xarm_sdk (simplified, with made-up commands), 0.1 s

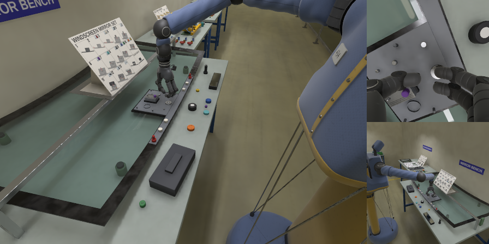R 764 -429 85, 1 0 -100, -84 55 -1, 21, tips 0 -23 158, 15 20 160, -15 20 159. Base. Camera 444 540 701, 17 -76 -63, -98 -22 0
arm.set_servo_cartesian([763.5, -429.1, 85.0, -179.6, 0.1, -123.2])
arm.set_gripper_position(119)
arm.move_thumb(0.0, -23.4, 157.8)
arm.move_index(15.2, 20.3, 159.6)
arm.move_middle(-15.2, 20.3, 159.3)
base.move(0.0, 0.0, 0.0)

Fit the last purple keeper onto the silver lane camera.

arm.set_servo_cartesian([711.1, -438.5, 74.8, -180.3, -0.1, -122.7])
arm.set_gripper_position(124)
arm.move_thumb(0.0, -22.4, 158.1)
arm.move_index(15.2, 22.2, 160.3)
arm.move_middle(-15.2, 21.6, 160.6)
